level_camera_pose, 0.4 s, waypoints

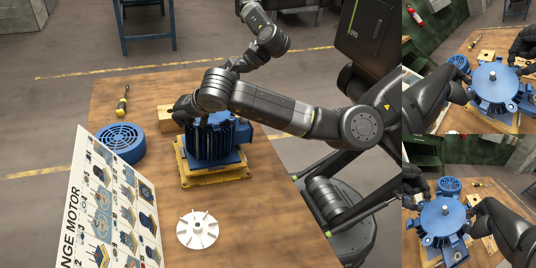R 56 502 772, -20 93 -29, -84 -1 54, 5, tips 16 33 124, 15 61 125, 7 45 62, -10 43 56, -22 41 51. L -19 504 659, 17 95 28, 84 1 -55, 6, tips 15 -31 124, 16 -59 126, 6 -45 63, -10 -43 56, -22 -42 51. Base. Camera 702, -1 64 77, 100 1 0
R514626443480593471416499554005t500500500i500500500m500500500r500500500l500500500 L495626415517595528584501445006t500500500i500500500m500500500r500500500l500500500 B500500500

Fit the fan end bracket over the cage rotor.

R514628443480593471416499554000t501516495i503485495 L495628415517595528584501445000t500483495i503517493m500500501r500500501
